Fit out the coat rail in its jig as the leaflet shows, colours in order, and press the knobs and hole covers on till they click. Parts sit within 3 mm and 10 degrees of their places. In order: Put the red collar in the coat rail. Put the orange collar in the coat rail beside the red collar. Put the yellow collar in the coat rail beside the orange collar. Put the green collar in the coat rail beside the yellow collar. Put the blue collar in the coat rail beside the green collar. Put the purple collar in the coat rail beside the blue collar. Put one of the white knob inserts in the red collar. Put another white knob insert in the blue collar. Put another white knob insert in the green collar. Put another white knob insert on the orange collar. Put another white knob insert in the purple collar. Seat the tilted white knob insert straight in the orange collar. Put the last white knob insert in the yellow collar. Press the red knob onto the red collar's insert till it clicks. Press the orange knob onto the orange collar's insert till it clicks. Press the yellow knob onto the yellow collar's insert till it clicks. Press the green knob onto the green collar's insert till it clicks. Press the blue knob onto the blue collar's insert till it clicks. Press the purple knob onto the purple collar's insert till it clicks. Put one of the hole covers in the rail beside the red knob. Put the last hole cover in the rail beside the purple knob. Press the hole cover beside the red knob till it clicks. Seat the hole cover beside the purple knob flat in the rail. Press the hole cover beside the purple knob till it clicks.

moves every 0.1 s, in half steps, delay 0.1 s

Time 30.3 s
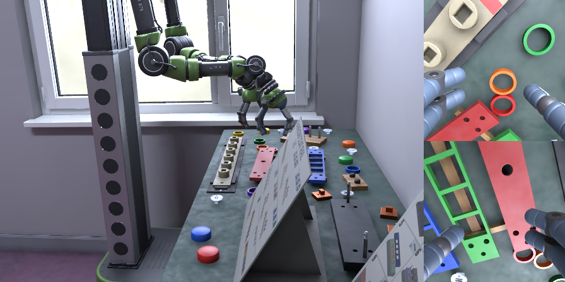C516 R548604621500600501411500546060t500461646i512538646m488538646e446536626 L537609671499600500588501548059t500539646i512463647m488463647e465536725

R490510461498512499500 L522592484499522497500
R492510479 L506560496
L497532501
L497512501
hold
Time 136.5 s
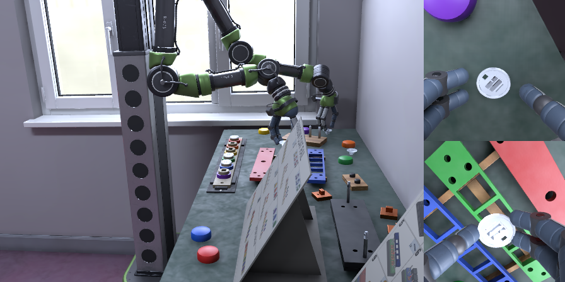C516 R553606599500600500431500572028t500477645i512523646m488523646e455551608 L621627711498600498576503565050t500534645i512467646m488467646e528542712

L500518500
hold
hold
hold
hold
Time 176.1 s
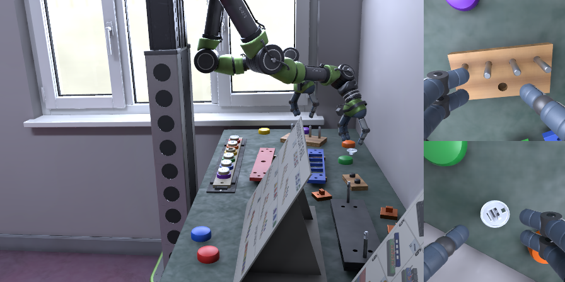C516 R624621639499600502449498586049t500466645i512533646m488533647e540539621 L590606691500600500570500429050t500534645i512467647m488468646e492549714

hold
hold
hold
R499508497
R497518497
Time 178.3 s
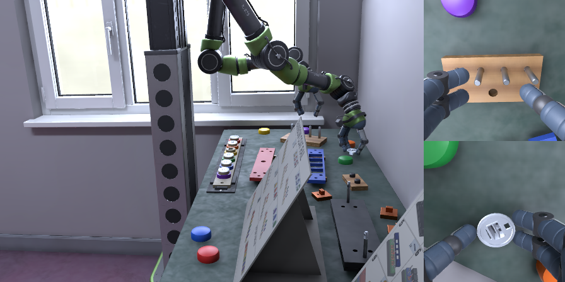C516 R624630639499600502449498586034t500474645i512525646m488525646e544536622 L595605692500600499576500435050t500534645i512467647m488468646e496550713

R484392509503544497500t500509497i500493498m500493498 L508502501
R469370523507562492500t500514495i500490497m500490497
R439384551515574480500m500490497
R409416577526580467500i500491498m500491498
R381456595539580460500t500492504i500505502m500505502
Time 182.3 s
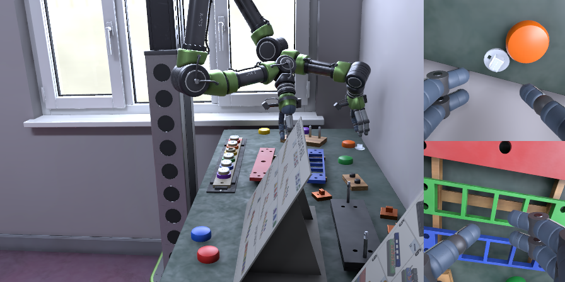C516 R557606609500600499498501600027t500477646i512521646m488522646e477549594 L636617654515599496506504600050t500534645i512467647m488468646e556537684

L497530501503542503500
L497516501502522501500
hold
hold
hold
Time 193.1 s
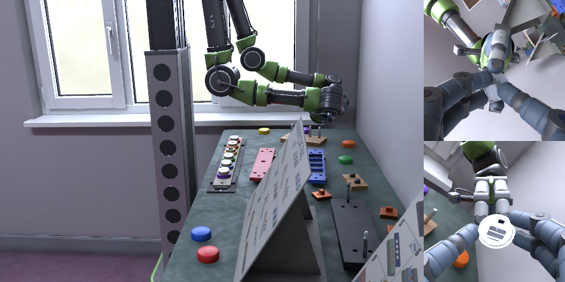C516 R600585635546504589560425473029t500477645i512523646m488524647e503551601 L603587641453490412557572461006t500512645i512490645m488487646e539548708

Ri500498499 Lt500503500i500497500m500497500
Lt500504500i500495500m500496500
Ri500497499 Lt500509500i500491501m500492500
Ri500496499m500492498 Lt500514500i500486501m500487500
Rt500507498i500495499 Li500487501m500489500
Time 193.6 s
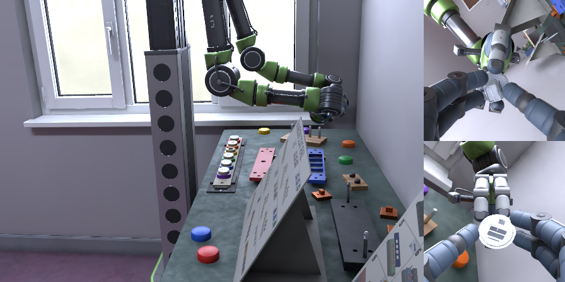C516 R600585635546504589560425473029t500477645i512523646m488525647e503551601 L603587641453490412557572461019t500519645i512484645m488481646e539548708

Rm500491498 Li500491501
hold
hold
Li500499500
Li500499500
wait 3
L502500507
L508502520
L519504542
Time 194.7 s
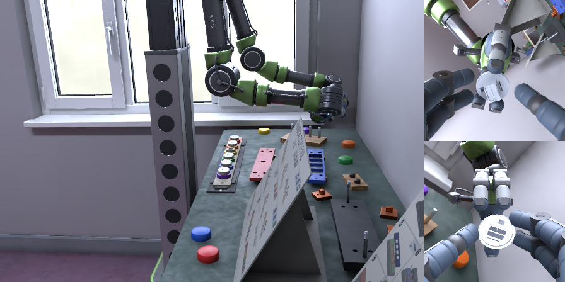C516 R600585635546504589560425473029t500477645i512523646m488524647e503551601 L603587641453490412557572461040t500529645i512472647m488472646e539548708

L536506569
L538506574
L526504555
hold
L501500509
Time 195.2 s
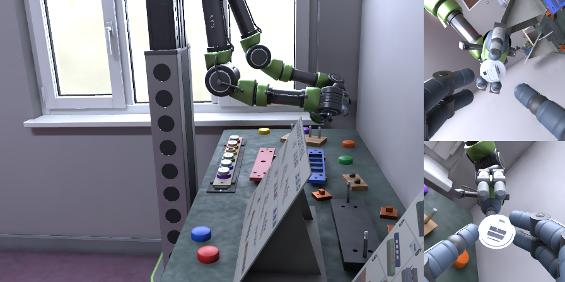C516 R600585635546504589560425473029t500477645i512523646m488524647e503551601 L609588651454490412557572461040t500529645i512472647m488472646e546546710

L499498502
hold
R498500499
R482494502496506505500 L495500496508502496500t500509500i500491500m500491500
R454484506489518515500 L485502489522506491500t500513500i500488500m500488500
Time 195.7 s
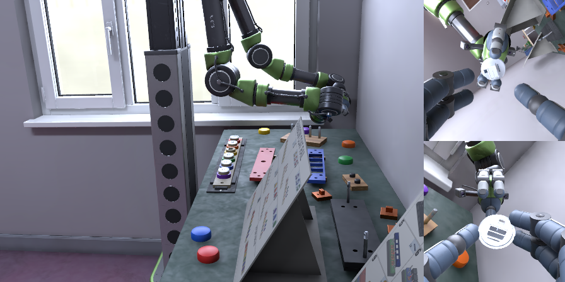C516 R600585635546504589560425473029t500477645i512523646m488524647e503551601 L610588653453490412557572461040t500529645i512472647m488472646e546546711

R414478511480532527500 L475514481542512482500
R375476515473546537500 L467536480560514472500
R348480519468554544500 L470554488573514464500i500497500
R337484521468558551500t500508498m500491498 L479564499579514455500
R337488521470560553500t500506499i500497500m500492498 L494558513578512450500
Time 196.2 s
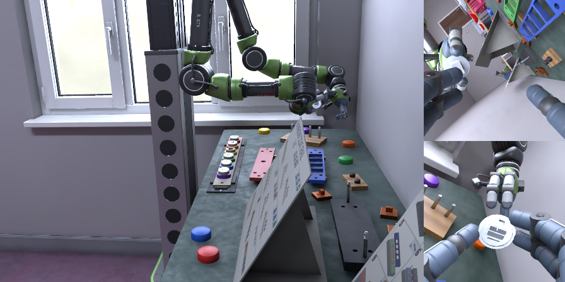C516 R584583637561525575567432469029t500477645i512523646m488524647e478550606 L606594650448520417564573478063t500541645i512461647m488461646e539548709

R339490520473560554500 L506548525577510446500
R347490516476558553500 L516532533571508446500
R363490513482552549500i500497499m500493498 L524514535564506448500
R376492511485546544500 L526502536556504451500
R387494510489542540500 L530490536551504454500
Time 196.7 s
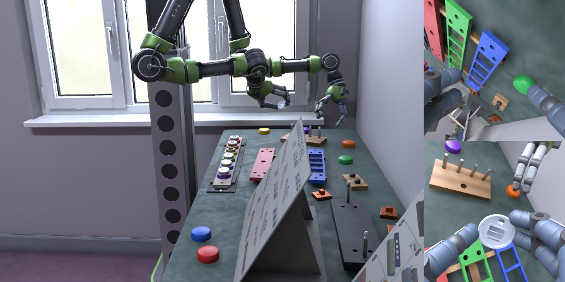C516 R554582640568561541573450453029t500477646i512523646m488524647e444535592 L607604655460573444586551505064t500541645i512460647m488460646e531550707

R390498514491542539500m500492498 L532480536547502455500
R392500514490540541500 L537468536546500456500
R387512517492544544500 L535474533546492465500
R379532516491550552500 L530492525546480482500
R378562518491556558500 L529524514542466495500
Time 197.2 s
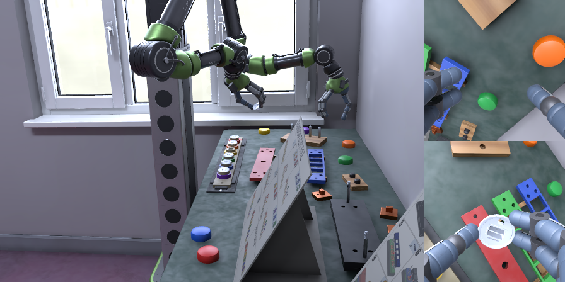C516 R532583642557581517568466435029t500477646i512523646m488524647e457529555 L614601662485595473597520517064t500541645i512460647m488460646e525551707

R391596516494560563500 L538560500535456503500
R416622512495560564500 L551584494530454499500
R442638508498560563500 L562592491525462489500
R465632505500552555500 L560586491521474482500
R482612504502542543500 L544572494515486482500
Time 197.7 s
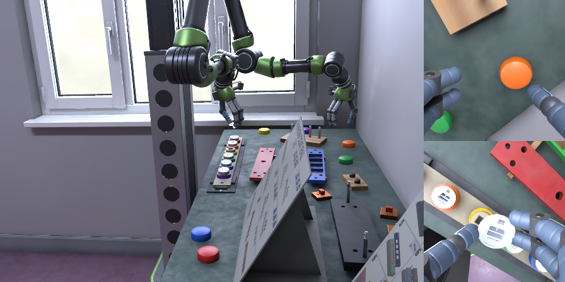C516 R513602644523597497548486413029t500477646i512523646m488524647e476534551 L623612663491599494589510544064t500541645i512460647m488460646e536549700

R491580503503528528500 L525554496
R496546501503516516500 L511534499
Rt500505499i500499500m500494499
Rt500504499
hold
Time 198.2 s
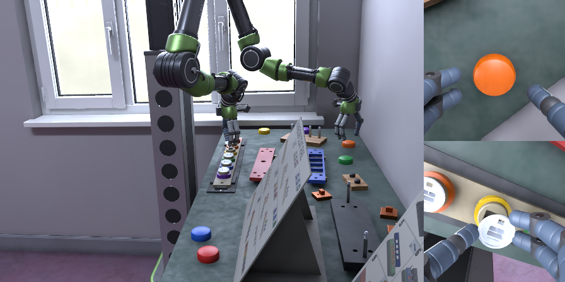C516 R510617644502600496532496405029t500477646i512523646m488524647e470537560 L629623663499600500586501550064t500541645i512460647m488460646e541547696

hold
R501500504
R503500505503500499500 L497498501
Ri500499500m500495499
R501500504t500503499
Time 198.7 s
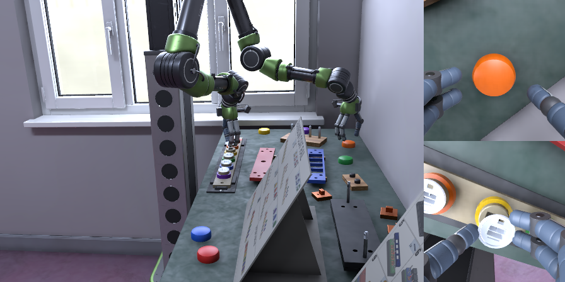C516 R510617644502600497531497405030t500477646i512523646m488524647e469537560 L629623663500600500586500550064t500541645i512460647m488460646e541547696

hold
hold
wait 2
Rt500504499m500494498
hold
hold
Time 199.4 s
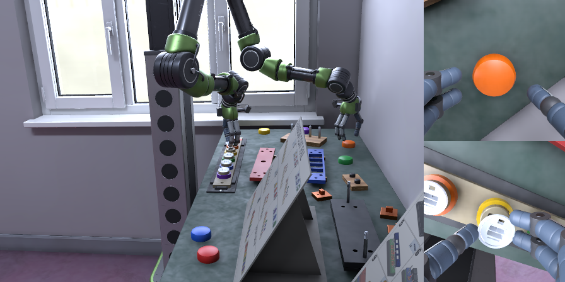C516 R510617645502600498531497405030t500477646i512523647m488524647e469537560 L629623663500600500586501550064t500541645i512460647m488460646e541547696

R499502502t500505499 L499500502
R499506502i500498499 L499504502
R499510502501500498500 L499508502
R497512501 L499512502
R497510501 L499512502
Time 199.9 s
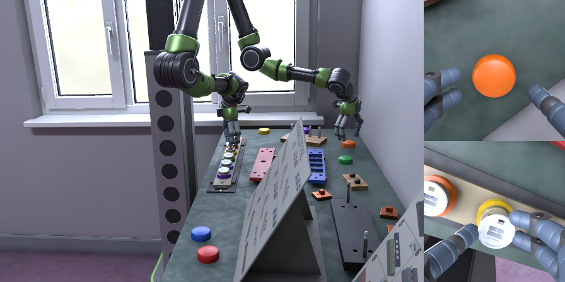C516 R510618645502600498531497405030t500477646i512523646m488524647e469537560 L629623663499600500586501550064t500541645i512460647m488460646e541547696

R497508501 L499514502
R497506501 L499514502
R497506501 L499514502
L499514502501500498500
R499502502 L499514502
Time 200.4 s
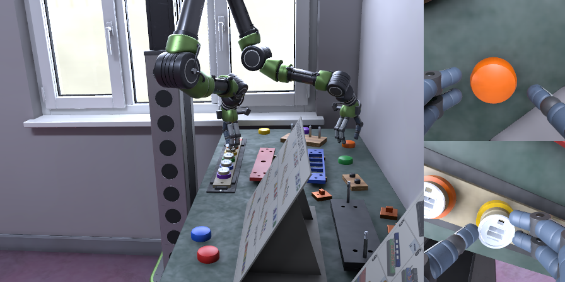C516 R510620645503600498531497405030t500477646i512523646m488524646e470537560 L629626663499600500586501550064t500541645i512460647m488460646e542546696

L497514501
L498514499
L497516501
hold
hold
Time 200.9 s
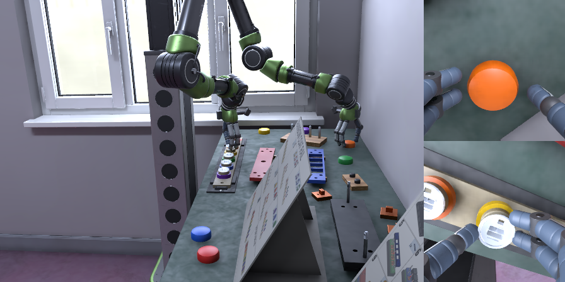C516 R510620645503600498531497405030t500477646i512523646m488524646e470537560 L629629663500600500586500550064t500541645i512460647m488460646e543546695

hold
hold
R497500501
R497504501
R497508501
R499512502
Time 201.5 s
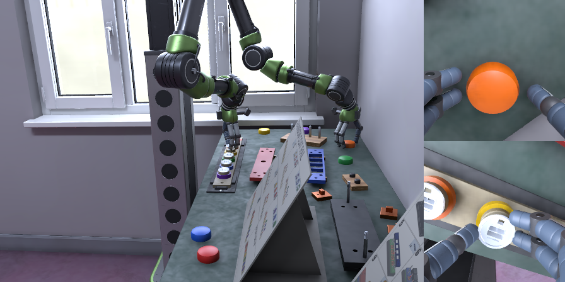C516 R510620645503600498531497405030t500477646i512523646m488524646e470537560 L629630663500600500586500550064t500541645i512460647m488460646e543546695

R499514502
R499514502
hold
hold
hold
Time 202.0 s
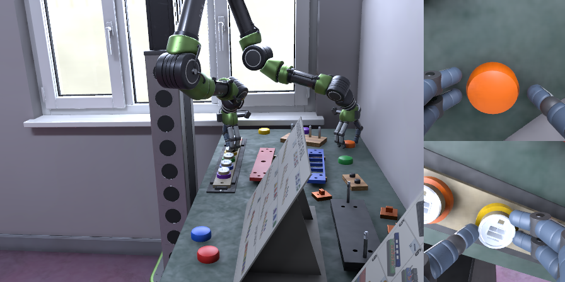C516 R510623645503600498531497405029t500477646i512523646m488524646e470538561 L629630663500600500586500550064t500541645i512460647m488460646e543546695

Lt500498500i500502500m500502500
Rt500502499i500499500m500497499 Lt500495500i500505500m500505500
Rt500499500i500501500m500501500
Rt500498500i500502500m500502500 Lt500495500i500505500m500505500
Rt500497500i500503500m500503500 Lt500495500i500505500m500505500
Rt500496500i500504500m500504500 Lt500495500i500505500m500505500
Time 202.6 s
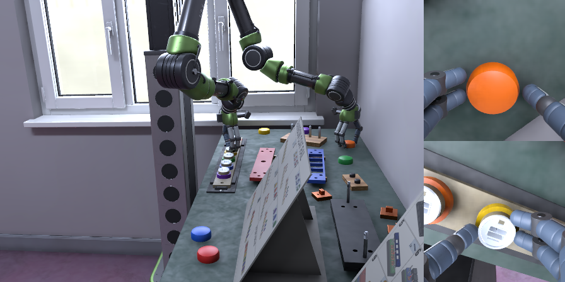C516 R510623645503600498531497405032t500476646i512524646m488526646e470538561 L629630663500600500586500550054t500536645i512465647m488465647e543546695

Rt500489500i500510500m500509500 Lt500495500i500505500m500505500
Rt500485500i500514500m500514500 Lt500496500i500505500m500505500
Rm500510500 Lt500501500i500505500m500500501
Lt500497500i500502500m500502500
Rm500502500 Lt500491498i500506498m500506498
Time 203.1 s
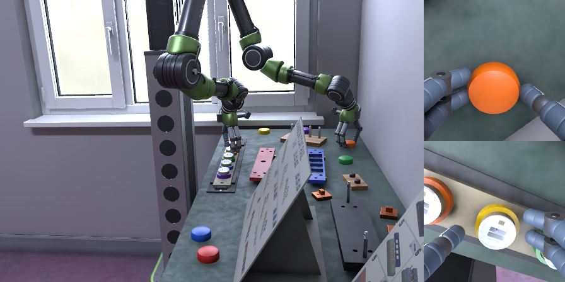C516 R510623645503600498531497405060t500461646i512538646m488539647e470538561 L629630663500600500586500550047t500533645i512470647m488469647e543546695

Lt500485496i500509497m500511497
Lt500485496i500510497
Li500511498m500511498
Lm500512498
hold
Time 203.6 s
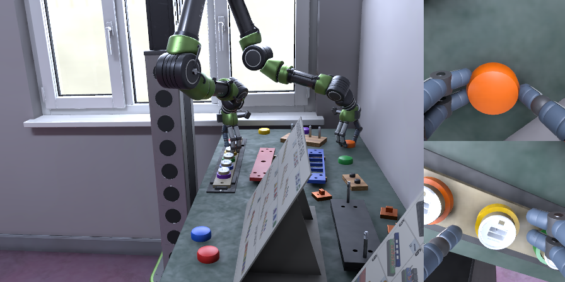C516 R510623645503600498531497405063t500459646i512539646m488539647e470538561 L629630663500600500586500550044t500531644i512471646m488470646e543546695

hold
R497486501 L498488499
R499464502498500499500 L498470499
R516430495494508500500 L497448501500504500500
R541398486485522499500 L495428503500510500500
R575394466475544498500 L488418504500514500500
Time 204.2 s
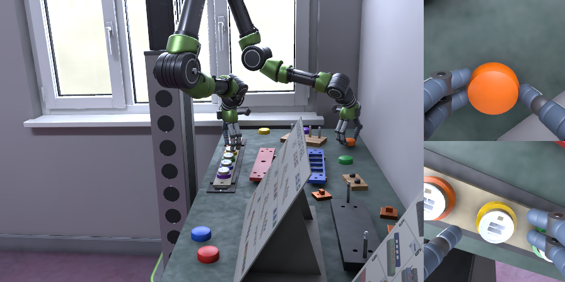C516 R511619645503600497531497405063t500459646i512539646m488539647e470537560 L629627663500600500587500550044t500531644i512471647m488470647e542546696

R604410442465566499500 L481414506500514500500
R620436414456586500500 L472416508500514500500
R625456392451598501500 L461420510500514500500
R617468373449608502500 L447430512500516500500
R607472359448614504500 L436444514499516502500
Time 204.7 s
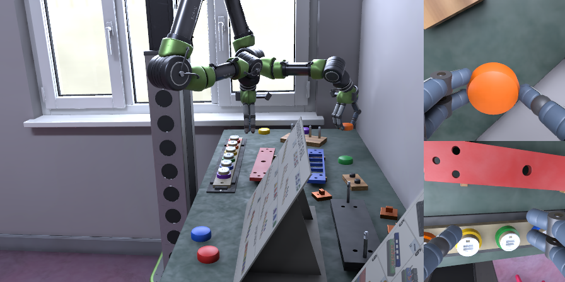C516 R529603633497597476489476404063t500459646i512539646m488540647e463541574 L625611664501600500591499542044t500531644i512471647m488470647e534549700

R593468350452618505500 L425460517499516502500
R580458343457620502500 L418474519500514500500
R570446342465620499500 L413486519500514500500
R559434343472616495500 L411496521500514500500
R552420345483608488500 L411502519500514500500
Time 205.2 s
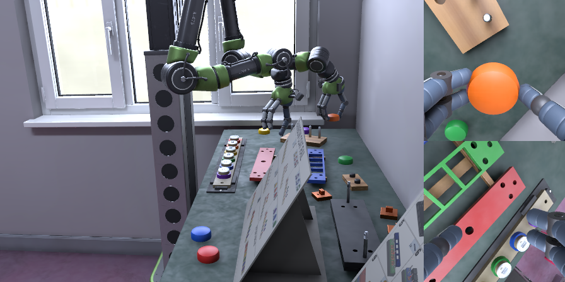C516 R548595604467587463429451449063t500459646i512539646m488540647e470547596 L611603667501600500595499532044t500531644i512471647m488470647e521551707

R545410346490596480500 L416506518500514500500
R540398351498580470500 L427512516499512502500
R535390358501562460500 L445516513499510502500
R527390357500550456500 L463514509
R518398352496542454500 L482508504500504500500
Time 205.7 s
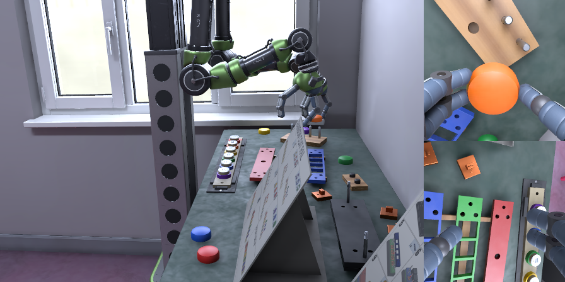C516 R557578575461591483408461504063t500459646i512539646m488540647e484551606 L596605670500600500597500524044t500531644i512471647m488470647e508551716

R504412343494542460500
R488428336493544466500
R471446330492546472500
R454462328495548477500
R437474331496548482500
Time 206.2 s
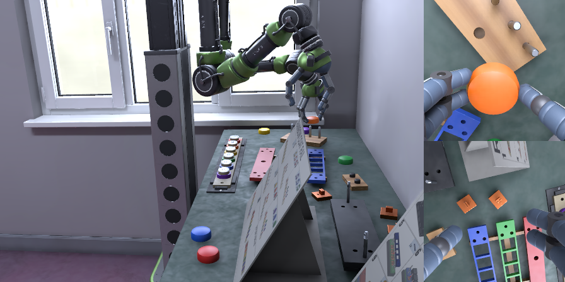C516 R558562545482598490407487533063t500459646i512539646m488540647e496552603 L594606671500600500598500522044t500531644i512471647m488470647e507551717

R422484337496550486500
R409492343498550489500
R399498350499550491500
R388504357501548492500
R379510364501546492500
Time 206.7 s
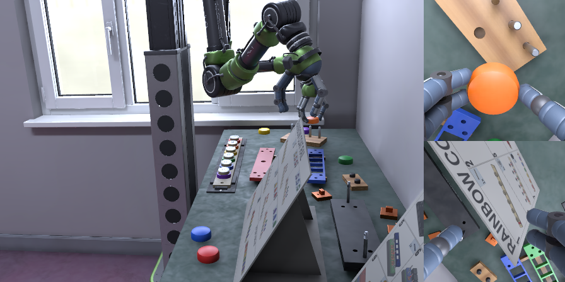C516 R544559514490599494422496562063t500459646i512539646m488540647e503551591 L594606670500600500598500522044t500531644i512471647m488470647e507551717

R372520373501544492500
R368528379501544492500
R364542389501542492500
R364556397500538494500
R367574407500534494500
